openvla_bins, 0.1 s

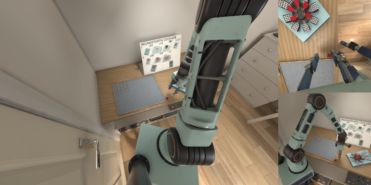R 275 -19 760, 0 50 86, 47 76 -45, 50. Base. Camera 730, 0 -52 -86

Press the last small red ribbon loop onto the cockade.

123 138 133 130 132 136 92 128 128 128
